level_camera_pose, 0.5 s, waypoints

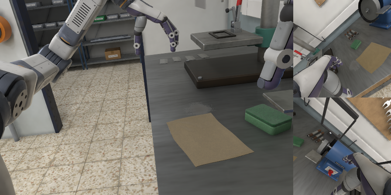R 158 81 195, 0 100 0, 100 0 4, 96, tips 15 -12 123, 21 106 124, 4 106 125, -13 107 122, -28 104 102. L 8 155 662, 0 100 0, -100 0 0, 84, tips 15 3 124, 21 -95 125, 4 -97 125, -13 -97 122, -28 -98 106. Camera 355, -5 42 91, 99 11 0
R539520299500600500600500504096t500500500i500500500m500500500r500500500l500500500 L502539415500600500400500500084t500500500i500500500m500500500r500500500l500500500

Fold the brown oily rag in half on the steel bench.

L506546411500600500403500526042t500477500i500522500m500523500r500523500l501520504
